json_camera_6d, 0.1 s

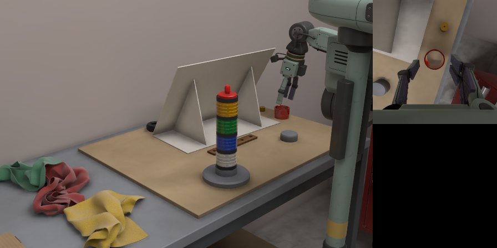R 355 -98 1743, -16 88 45, 54 -30 78, 70. Base. Camera 613, -2 -94 -35
{"arm": {"position": [0.355, -0.098, 1.743], "rotation": [-0.824, -0.365, 0.433, 0.544, -0.302, 0.783], "gripper": 0.070}, "base": [0.000, 0.000, 0.000]}

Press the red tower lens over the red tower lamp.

{"arm": {"position": [0.354, -0.088, 1.746], "rotation": [-0.825, -0.368, 0.429, 0.542, -0.304, 0.783], "gripper": 0.070}, "base": [0.000, 0.000, 0.000]}
